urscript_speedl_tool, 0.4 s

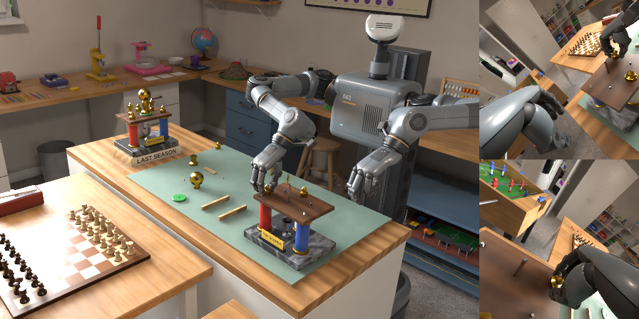R 94 623 1191, -2 100 -2, -83 -2 -56, 16, tips 17 29 124, 25 64 125, 6 59 124, -14 42 56. L 337 547 1021, 0 100 0, 89 0 46, 35, tips 17 -21 123, 26 -72 124, 6 -72 124, -13 -40 66. Base. Camera 799, 1 40 91, 100 -2 0

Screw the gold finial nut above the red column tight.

speedl(in_tool([0.002, 0.000, 0.001, 0.00, -0.04, 1.91]), a=5) # right
rq_move(252) # right
set_thumb([0.000, 0.000, 0.000]) # right
set_index([0.000, 0.000, 0.000]) # right
set_middle([0.000, 0.004, 0.001]) # right
set_ring([0.000, 0.000, 0.000]) # right
speedl(in_tool([0.000, 0.000, 0.000, 0.00, 0.00, 0.00]), a=5) # left
rq_move(163) # left
set_thumb([0.000, 0.000, 0.000]) # left
set_index([0.000, 0.000, 0.000]) # left
set_middle([0.000, 0.000, 0.000]) # left
set_ring([0.000, 0.000, 0.000]) # left
set_base([0.000, 0.000, 0.000])
